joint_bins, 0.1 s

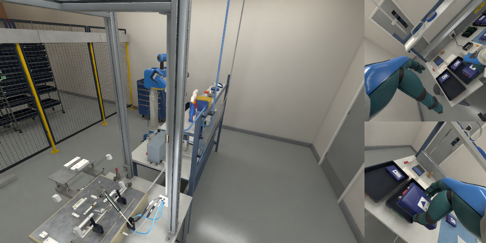R joints 60 40 -70 130 -147 96 -91, 448 -14 1085, 0 0 -100, 100 8 0, 58, tips 16 11 125, 22 84 125, 4 84 126. L joints 79 80 -30 144 93 -101 81, 381 168 1354, 0 0 -100, -100 0 0, 96, tips 15 12 123, 21 -106 124, 4 -106 125. Torso joints 780. Base. Camera 1411 -2426 1930, -33 83 -45, 92 39 5

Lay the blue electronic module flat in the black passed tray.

128 127 126 117 126 119 124 116 128 128 128 128 128 128 128 128 128 128 128 128 128 128 128 128 255 128 128 128 128 128 128 128 128 128 128 128 128 128
